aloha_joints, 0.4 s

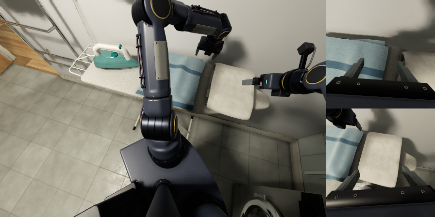R joints -36 36 7 85 -11 40 -14, 477 162 1121, 29 50 -82, 87 -50 0, 110. L joints 54 29 43 91 -63 58 57, 490 485 994, 19 29 -94, 72 -69 -7, 84. Torso joints 537. Camera 1 57 1533, 20 39 -90, 89 -46 0
[0.937, 0.507, 0.750, 1.586, -1.099, 1.013, 0.989, 0.76, -0.636, 0.632, 0.127, 1.480, -0.197, 0.690, -0.249, 1.00, 0.537]

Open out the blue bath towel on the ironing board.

[0.919, 0.598, 0.675, 1.620, -1.206, 0.916, 1.081, 0.76, -0.636, 0.631, 0.127, 1.481, -0.197, 0.690, -0.249, 1.00, 0.537]
